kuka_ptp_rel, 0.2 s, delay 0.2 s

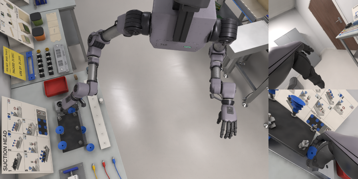R joints -23 45 98 4 -65 85, 338 -589 44, 0 0 -100, 43 -90 0, 48, tips 15 16 125, 23 77 126, 5 80 125, -11 40 66, -27 38 59. L joints -30 12 134 -2 -37 14, 399 300 182, 50 0 -87, -87 0 -50, 96, tips 15 12 123, 26 -105 124, 5 -106 125, -16 -106 122, -40 -102 103. Torso joints 578. Base. Camera 858 -135 1306, -50 -5 -87, -12 99 1

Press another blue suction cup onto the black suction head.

R: GRIP(41.9)
R: SET_thumb({thumb_x 0.0, thumb_y 2.3, thumb_z 0.0})
L: PTP_REL {A1 0.04, A2 -0.09, A3 0.00, A4 0.04, A5 -0.03, A6 -0.11}
